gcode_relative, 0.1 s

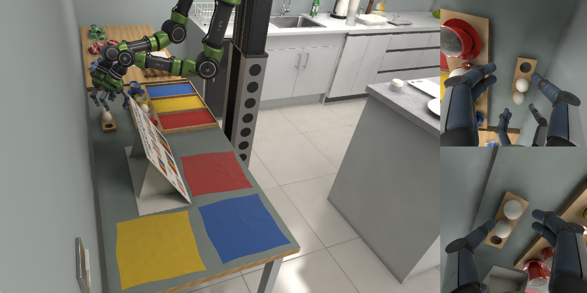R 607 -15 896, 0 0 -100, -79 -61 1, 61, tips 0 -40 145, 12 38 147, -12 39 146. L 551 126 938, 0 0 -100, 99 17 0, 58, tips 0 38 146, 12 -37 147, -12 -36 147. Base. Camera 505 1455 1685, -27 -76 -60, -96 28 8

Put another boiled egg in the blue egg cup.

T1 G91 G1 X0.1 Y-0.6 Z-2.7 A0.0 B0.0 C0.0 S61.2
T2 G91 G1 X0.0 Y0.0 Z0.0 A0.0 B0.0 C0.0 S57.8
